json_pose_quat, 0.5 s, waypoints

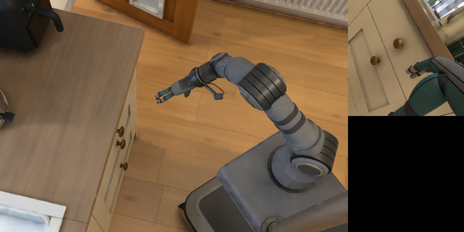R 464 156 70, 16 16 -97, 24 95 20, 81, tips 12 -10 103, 18 89 104, 4 89 106. Camera 32 542 1249, 29 -27 -92, -54 -84 8
{"arm": {"position": [0.464, 0.156, 0.070], "rotation": [0.070, 0.130, 0.985, 0.090], "gripper": 0.081, "thumb": [0.012, -0.010, 0.103], "index": [0.018, 0.089, 0.104], "middle": [0.004, 0.089, 0.106]}}

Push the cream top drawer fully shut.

{"done": true}
